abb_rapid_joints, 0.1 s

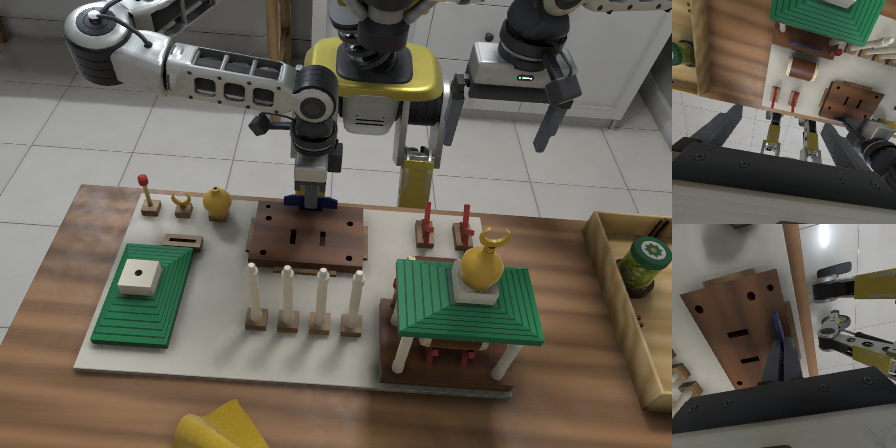R joints 80 38 -97 126 -105 84 -1, 318 -106 55, 0 0 -100, -100 0 0, 3. L joints 115 40 -95 111 -68 94 -109, 382 132 263, 0 0 -100, 0 -100 0, 110. Torso joints 372. Base. Camera 925 -79 701, -65 2 -76, -4 100 6
T_ROB_R: MoveAbsJ [79.5,38.3,-96.9,125.8,-104.7,84.1,-1.3], vmax, fine, tool0;
T_ROB_R: g_MoveTo 2.9;
T_ROB_L: MoveAbsJ [114.6,39.7,-94.5,110.7,-68.4,93.9,-109.0], vmax, fine, tool0;
T_ROB_L: g_MoveTo 110.0;
Set_torso [372.2];
Set_base [0.0,0.0,0.0];

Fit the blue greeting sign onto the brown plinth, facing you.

T_ROB_R: MoveAbsJ [79.2,38.2,-97.1,125.5,-104.9,83.9,-1.4], vmax, fine, tool0;
T_ROB_R: g_MoveTo 0.4;
Set_base [-0.2,0.0,0.0];
